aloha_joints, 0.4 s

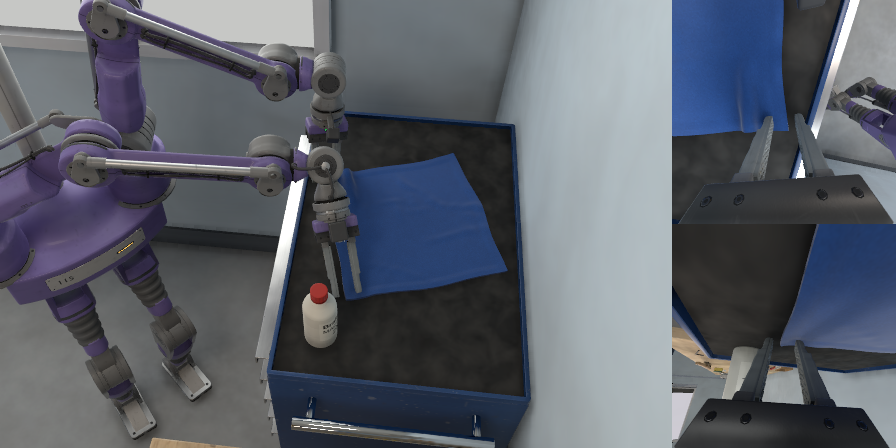R joints -54 57 96 -49 80 86, 539 324 16, 64 -29 -71, 43 90 2, 32. L joints 51 7 115 17 89 104, 287 466 18, 14 -18 -97, -42 -90 10, 31. Torso joints 313. Camera 1086 -127 1134, -48 38 -79, 62 78 0
[0.889, 0.119, 2.002, 0.302, 1.559, 1.814, 0.39, -0.948, 0.986, 1.668, -0.854, 1.390, 1.503, 0.40, 0.313]

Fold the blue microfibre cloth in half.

[0.880, 0.080, 2.011, 0.289, 1.491, 1.809, 0.40, -0.945, 0.999, 1.652, -0.841, 1.398, 1.490, 0.39, 0.313]
